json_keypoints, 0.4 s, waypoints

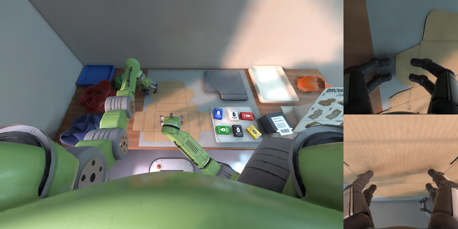R 406 3 30, 55 0 -84, 0 100 0, 119, tips 18 -68 147, 18 68 147, -18 68 147, -18 -68 147. L 639 153 12, 0 -31 -95, 0 -95 31, 36, tips 18 26 131, 18 -26 130, -18 -26 130, -18 26 130. Base. Head 0 64. Camera 95 1 743, 44 0 -90, 0 -100 0
{"right": {"points": [340.9, 3.2, 131.1, 406.5, -66.7, 30.8, 406.2, 72.4, 30.1], "thumb": [18.4, -67.5, 146.5], "index": [18.4, 67.7, 146.7], "middle": [-18.4, 67.7, 146.7], "ring": [-18.4, -67.6, 146.7]}, "left": {"points": [638.7, 190.2, 126.5, 638.7, 126.6, 21.0, 638.8, 179.5, 3.8], "thumb": [18.4, 25.9, 130.7], "index": [18.4, -25.7, 130.3], "middle": [-18.4, -25.7, 130.3], "ring": [-18.4, 25.7, 130.3]}, "base": [0.0, 0.0, 0.000], "head": [0.001, 1.116]}

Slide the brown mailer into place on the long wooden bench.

{"right": {"points": [341.3, 3.0, 128.6, 406.8, -67.2, 28.3, 406.5, 72.5, 27.6], "index": [18.4, 67.6, 146.8], "middle": [-18.4, 67.6, 146.8], "ring": [-18.4, -67.6, 146.8]}, "left": {"points": [638.9, 190.2, 124.0, 638.7, 126.5, 18.5, 638.8, 179.6, 1.2], "thumb": [18.4, 25.5, 130.8], "index": [18.4, -26.0, 130.4], "middle": [-18.4, -26.0, 130.4], "ring": [-18.4, 26.0, 130.4]}, "base": [0.0, -0.1, 0.000]}
